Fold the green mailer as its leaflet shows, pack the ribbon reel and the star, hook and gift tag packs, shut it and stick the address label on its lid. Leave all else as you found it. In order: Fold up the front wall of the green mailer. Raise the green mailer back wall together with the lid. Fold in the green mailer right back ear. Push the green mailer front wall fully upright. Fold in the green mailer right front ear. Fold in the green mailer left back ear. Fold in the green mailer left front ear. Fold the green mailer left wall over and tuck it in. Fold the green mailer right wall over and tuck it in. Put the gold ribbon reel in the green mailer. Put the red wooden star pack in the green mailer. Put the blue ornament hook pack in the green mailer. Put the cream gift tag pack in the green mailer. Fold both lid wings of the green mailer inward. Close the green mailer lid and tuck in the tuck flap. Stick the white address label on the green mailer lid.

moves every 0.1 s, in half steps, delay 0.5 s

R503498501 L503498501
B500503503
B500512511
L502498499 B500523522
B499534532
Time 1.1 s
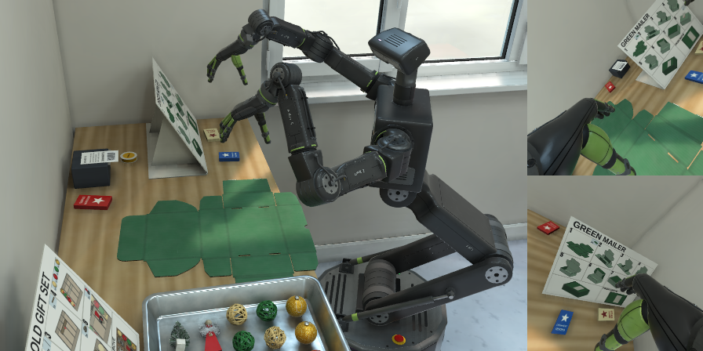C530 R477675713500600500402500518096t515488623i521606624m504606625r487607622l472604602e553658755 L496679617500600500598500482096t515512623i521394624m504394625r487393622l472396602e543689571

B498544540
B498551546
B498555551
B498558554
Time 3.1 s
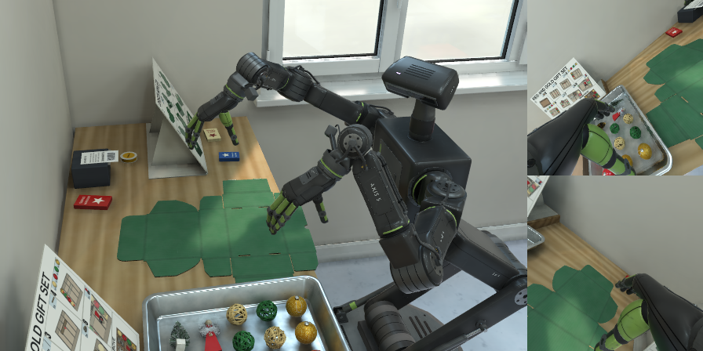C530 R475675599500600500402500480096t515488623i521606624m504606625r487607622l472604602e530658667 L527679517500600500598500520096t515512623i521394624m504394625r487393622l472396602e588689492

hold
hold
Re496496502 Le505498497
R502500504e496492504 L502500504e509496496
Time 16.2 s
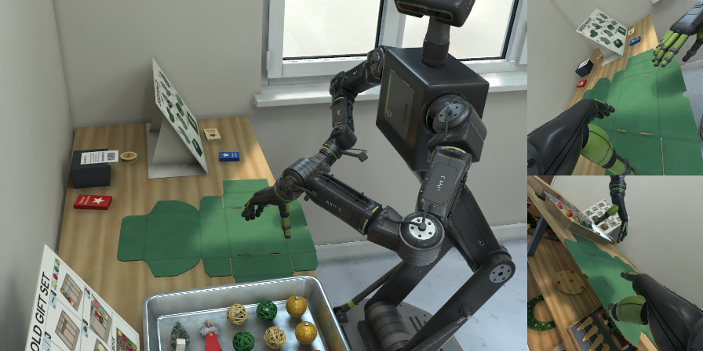C530 R541735629472592473432461437072t520549621i524632609m504639614r485634608l465617592e578687733 L513713563500600500566500425096t515512623i521394624m504394625r487393622l472396602e588676500

R504520500 L489540532501520502500
R504512500 L496524518501512502500
R502504499 L498508505
hold
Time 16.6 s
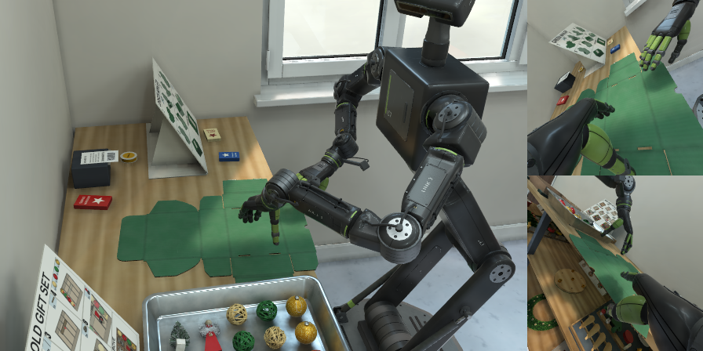C530 R542741629470591473433460437072t520549621i524632609m504639614r485634608l465617592e582690732 L510723572500600500549500413096t515512623i521394624m504394625r487393622l472396602e580682509

hold
hold
hold
hold
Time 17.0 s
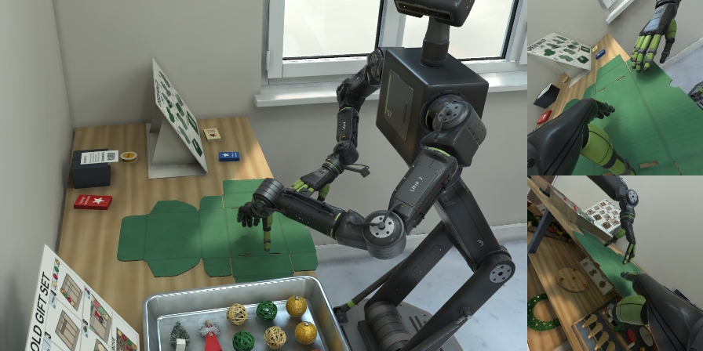C530 R543746629470591471433458438072t520549621i524632609m504639614r485634608l465617592e584692731 L507734580500600500531500405096t515512623i521394624m504394625r487393622l472396602e575686516

R502498499 L504496500
R501498497
hold
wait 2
L502502499
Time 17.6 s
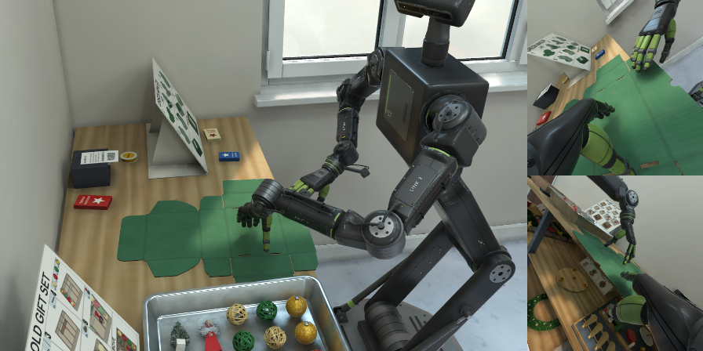C530 R543746629470591471434458438072t520549621i524632609m504639614r485634608l465617592e584692731 L506734580499600500531500405096t515512623i521394624m504394625r487393622l472396602e575686517

L502512499
L502518499
L502518499
L503514501
L503512501
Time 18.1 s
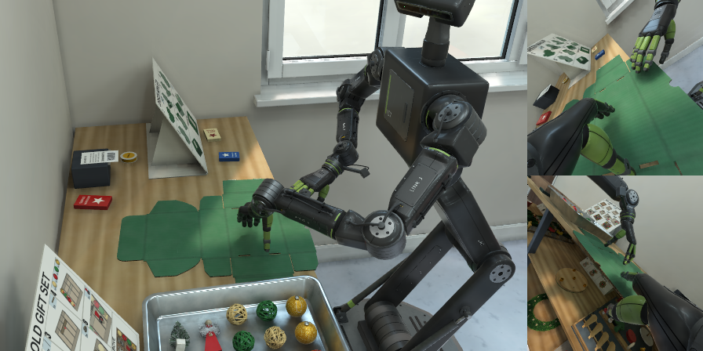C530 R543746629470591472434458438072t520549621i524632609m504639614r485634608l465617592e584692731 L507734580500600500531500405096t515512623i521394624m504394625r487393622l472396602e575686516

L502514499
L502510499
hold
Lm499498501
